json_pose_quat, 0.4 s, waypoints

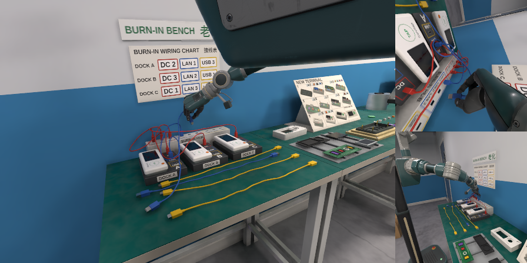R 602 -307 153, 62 -22 -75, 34 94 0, 4, tips 13 30 124, 16 54 126, 6 45 63, -10 43 56, -22 42 51. Base. Camera -6 211 345, 70 -64 -31, -69 -72 -7
{"arm": {"position": [0.602, -0.307, 0.153], "rotation": [0.346, 0.163, 0.922, -0.059], "gripper": 0.004, "thumb": [0.013, 0.030, 0.124], "index": [0.016, 0.054, 0.126], "middle": [0.006, 0.045, 0.063], "ring": [-0.010, 0.043, 0.056], "little": [-0.022, 0.042, 0.051]}, "base": [0.000, 0.000, 0.000]}

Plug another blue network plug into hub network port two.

{"arm": {"position": [0.619, -0.304, 0.116], "rotation": [0.390, 0.162, 0.905, -0.051], "gripper": 0.000, "thumb": [0.016, 0.043, 0.121], "index": [0.019, 0.040, 0.121], "ring": [-0.011, 0.042, 0.056], "little": [-0.021, 0.041, 0.051]}}
